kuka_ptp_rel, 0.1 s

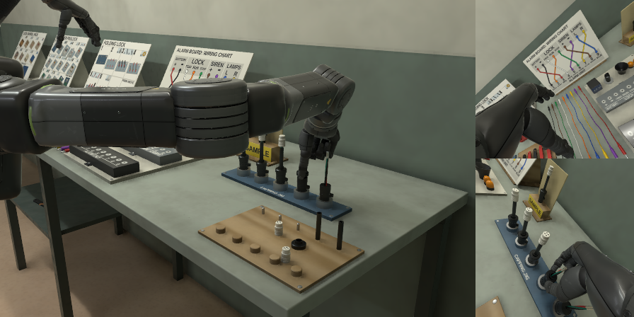R joints 107 62 -99 73 117 -60 -24, 590 -373 871, -12 13 -98, 85 53 -3, 11, tips 15 28 124, 16 63 125, 6 45 63, -10 42 56, -22 42 51. L joints 114 71 -57 108 87 -104 35, 439 361 1104, 0 0 -100, -100 0 0, 96, tips 15 12 123, 21 -106 124, 4 -106 125, -13 -107 122, -28 -104 102. Torso joints 180. Base. Camera -113 -926 1197, 64 70 -32, 74 -68 0

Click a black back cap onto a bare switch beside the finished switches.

R: PTP_REL {A1 -0.02, A2 -0.14, A3 -0.01, A4 -0.28, A5 0.08, A6 -0.40, A7 0.00}
R: GRIP(0.0)
